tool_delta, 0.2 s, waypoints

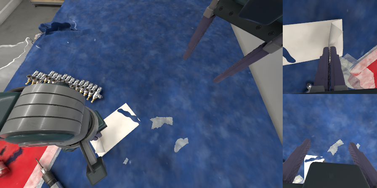R 148 187 147, 0 100 0, 67 0 -75, 80. L -143 334 -15, -18 97 -15, -75 -23 -63, 2. Camera 1239, 0 93 36, 100 0 0

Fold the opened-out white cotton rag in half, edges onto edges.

R500500500500500500500 L501483495493500500499
